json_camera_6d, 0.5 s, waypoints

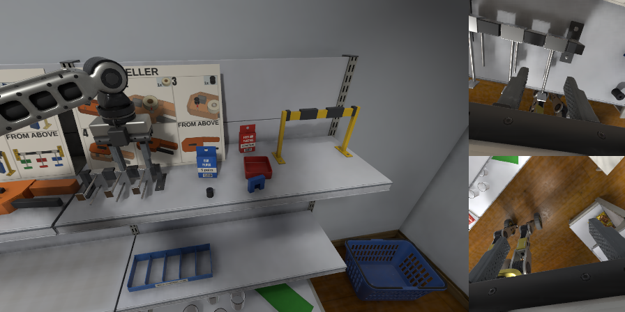R 479 55 162, 0 85 53, 94 18 -29, 110. L -245 20 497, 0 83 56, 98 -9 15, 50. Base. Head 20 32. Camera 378, 0 -85 -53
{"right": {"position": [0.479, 0.055, 0.162], "rotation": [0.339, -0.500, 0.797, 0.941, 0.180, -0.287], "gripper": 0.110}, "left": {"position": [-0.245, 0.020, 0.497], "rotation": [-0.174, -0.549, 0.818, 0.985, -0.093, 0.147], "gripper": 0.050}, "base": [0.000, 0.000, 0.000], "head": [0.345, 0.560]}

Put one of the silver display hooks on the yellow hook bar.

{"right": {"position": [0.479, 0.055, 0.162], "rotation": [0.339, -0.500, 0.797, 0.941, 0.180, -0.287], "gripper": 0.110}, "left": {"position": [-0.241, 0.086, 0.533], "rotation": [-0.174, -0.547, 0.819, 0.985, -0.092, 0.147], "gripper": 0.026}, "base": [0.000, 0.000, 0.000], "head": [0.345, 0.559]}
